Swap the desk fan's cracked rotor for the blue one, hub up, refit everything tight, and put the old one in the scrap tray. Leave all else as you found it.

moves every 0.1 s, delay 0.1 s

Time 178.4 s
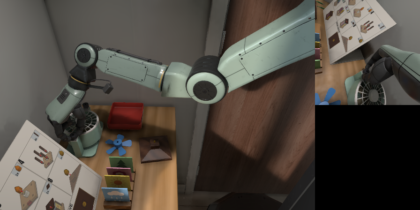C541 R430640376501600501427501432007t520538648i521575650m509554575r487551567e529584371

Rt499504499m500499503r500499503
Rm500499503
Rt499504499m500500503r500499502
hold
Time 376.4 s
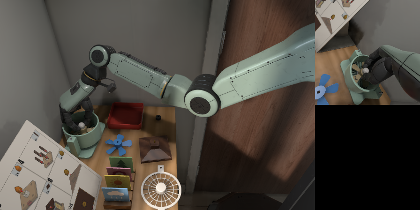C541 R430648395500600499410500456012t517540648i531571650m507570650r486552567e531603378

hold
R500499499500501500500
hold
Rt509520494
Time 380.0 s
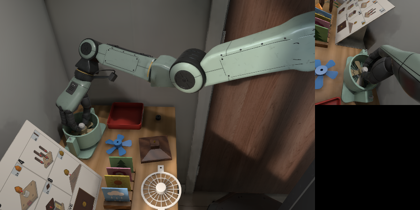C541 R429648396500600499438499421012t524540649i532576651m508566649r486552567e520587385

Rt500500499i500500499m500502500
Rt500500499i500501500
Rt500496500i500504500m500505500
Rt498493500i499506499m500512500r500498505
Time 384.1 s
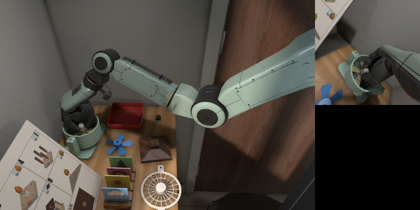C541 R430648394501600499402501480013t520539648i531570649m507572650r487548576e535609373

Rr500500497
Rr500500497
Rr500501497
hold
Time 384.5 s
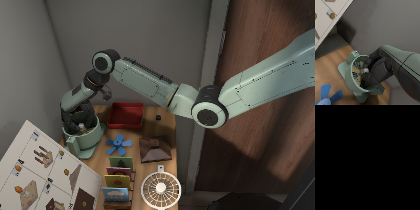C541 R430648394500600499402500480013t520539648i531570649m509572650r487549572e536609373

Rm498482491r500501497
hold
Rr500501497
hold
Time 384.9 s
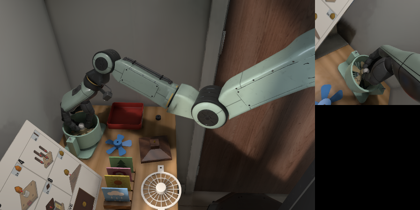C541 R430648394500600499402500480012t520539648i531570649m507572650r487550569e536609373

hold
Rr500501499
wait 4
R500501500
R500502500
hold
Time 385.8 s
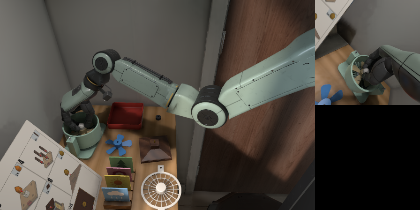C541 R430648394500600499402500480012t520539648i531570649m506571650r486551567e536609373

hold
R500502500500498499500
R499502500500496499500
R499502500500494499500
R500502500500493499500
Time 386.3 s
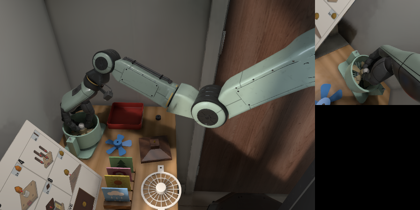C541 R430648394500600499403500477012t520539648i531570649m506571649r486551567e535609373

R500502500500494499500
R500502500500495499500t501532487m501485492
hold
R500502500499498499500
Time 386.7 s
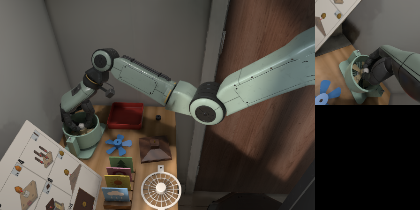C541 R430648394500600500405500468012t521539648i531570649m507570649r486551567e534607375

hold
hold
hold
R500502500500498499500
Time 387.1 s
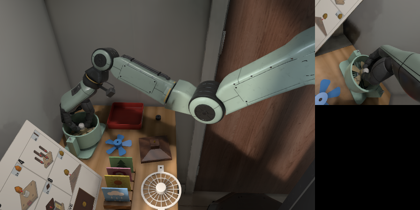C541 R430648394500600499406500467012t522539648i531570649m508571649r486551567e534607375

R500502500500497499500t499532487
R500502500500495498500
R500502499500494498500
R501502499500495499500
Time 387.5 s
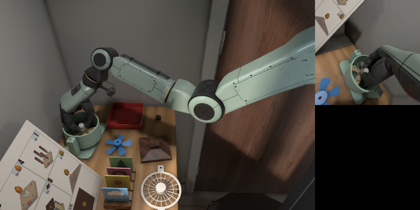C541 R430648394500600500407500463012t522539648i531570649m508571649r486551567e533606376

R501502499500496499500
R501502500499497499500
Rt497532487i498486495
hold
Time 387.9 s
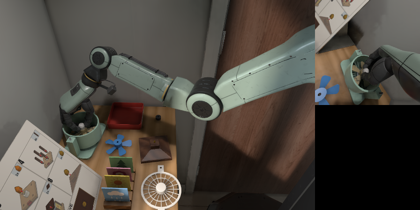C541 R430648394500600500409500458012t522539648i530570649m508571649r486551567e532605377

hold
R500502499
hold
hold
R500502499500497499500
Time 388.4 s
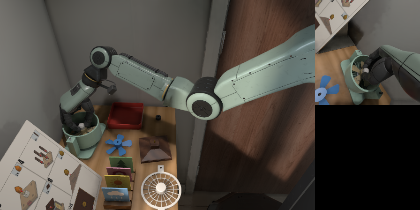C541 R430648394500600499409500458012t522539648i531570649m508572649r486551567e532604377

R501502499500495499500
R501502500500495499500
R500502500500494499500t496532487m499483492
R500502500500494498500
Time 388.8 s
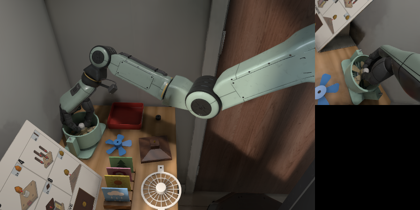C541 R430648394500600500412500453012t522539648i531570649m508572649r486551567e531604377

R500502500500495498500
R500502500500497499500
hold
hold
